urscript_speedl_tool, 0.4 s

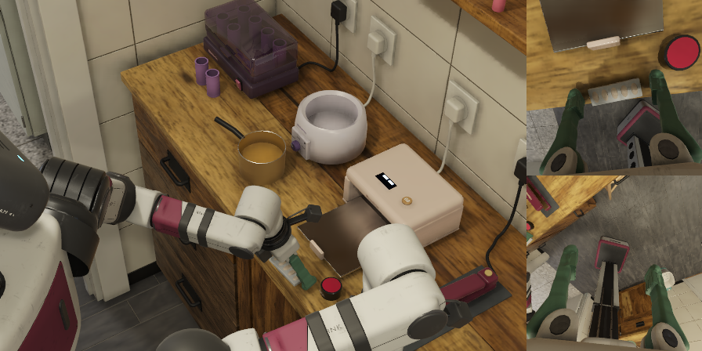R 134 934 594, 0 100 0, -24 0 -97, 100. L 40 1284 1053, 27 94 21, 60 0 -80, 97. Camera 1305, -1 71 71, 100 1 0

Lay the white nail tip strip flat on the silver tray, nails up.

speedl(in_tool([0.000, 0.000, 0.000, 0.00, 0.00, 0.00]), a=5) # right
rq_move(0) # right
speedl(in_tool([-0.004, 0.000, 0.007, 0.00, 0.00, 0.00]), a=5) # left
rq_move(71) # left
